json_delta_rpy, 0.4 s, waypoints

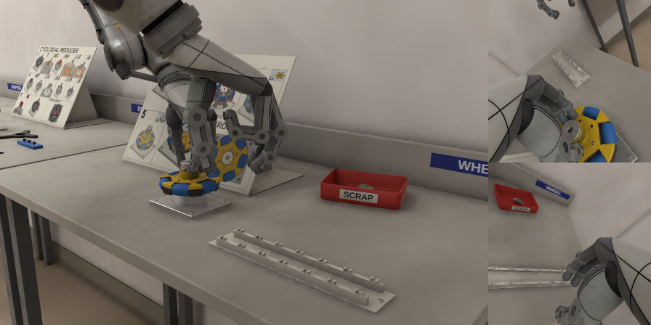R 449 -161 969, 0 0 -100, 98 -20 0, 38, tips 14 23 134, 25 78 136, 7 78 135, -11 44 71. L 490 149 884, -1 0 -100, -29 96 1, 37, tips 14 -24 134, 26 -77 136, 7 -77 136, -11 -43 71. Camera 243 -661 1114, 39 88 -26, 91 -40 0

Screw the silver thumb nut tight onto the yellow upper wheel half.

{"right": {"position": {"x": 0.2, "y": -0.8, "z": -0.4}, "thumb": {"thumb_x": -0.4, "thumb_y": -0.5, "thumb_z": 0.0}, "index": {"index_x": 0.0, "index_y": -0.2, "index_z": 0.0}, "middle": {"middle_x": 0.0, "middle_y": -0.1, "middle_z": 0.0}, "ring": {"ring_x": 0.0, "ring_y": 0.0, "ring_z": 0.2}}, "left": {"position": {"x": 0.6, "y": -0.7, "z": -0.9}, "rotation": {"roll": 0.2, "pitch": -0.6, "yaw": 21.4}, "grip": 0.25, "thumb": {"thumb_x": 1.0, "thumb_y": -5.0, "thumb_z": 0.0}, "index": {"index_x": 0.0, "index_y": 6.0, "index_z": 0.0}, "middle": {"middle_x": 0.0, "middle_y": 6.0, "middle_z": 0.0}, "ring": {"ring_x": -0.1, "ring_y": -0.5, "ring_z": -0.5}}}
